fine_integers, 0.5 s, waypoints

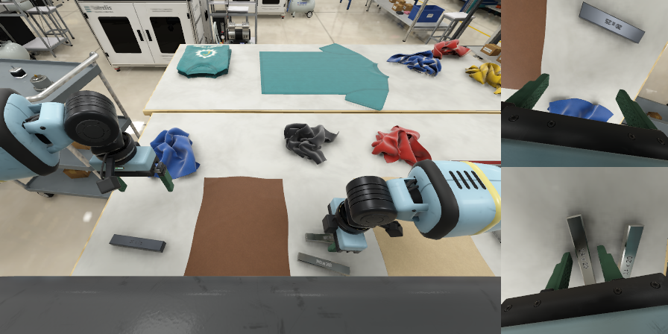R 331 -214 835, 0 1 -100, -100 5 0, 42. L 424 262 946, 0 0 -100, 0 100 0, 110. Base. Head 0 52. Camera 161 0 1361, 62 0 -79, 0 -100 0
33087,-21398,83523,-21572,22751,59,4188,42387,26182,94574,18,-31415,14,11000,0,0,0,3,9080

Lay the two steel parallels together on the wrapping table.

33092,-21397,83533,-21567,22752,61,12,42387,26183,94567,19,-31414,14,11000,-5,0,0,-9,9071
